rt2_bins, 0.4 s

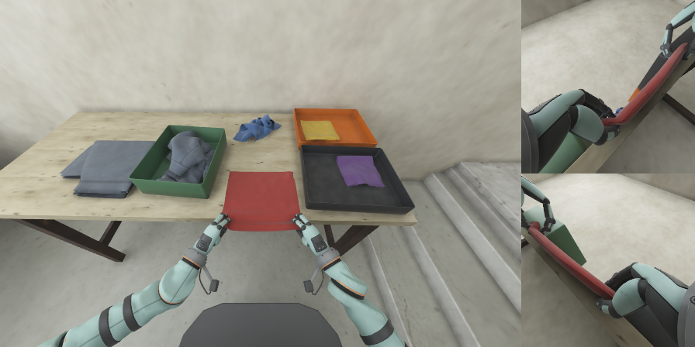R 398 -112 801, 73 35 -59, 53 25 81, 9, tips 13 29 103, 18 50 105, 4 53 105. L 399 107 801, 72 -36 -59, -53 26 -81, 8, tips 13 -30 103, 18 -49 104, 3 -51 104. Base. Head 0 40. Camera 162 0 1327, 65 0 -76, 0 -100 0

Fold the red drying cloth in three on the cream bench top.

0 129 128 131 128 128 128 255 128 131 128 127 126 128 128 124 127 129 127 131 128 128 128 253 128 127 128 128 131 128 128 129 128 128 128 128 128 128
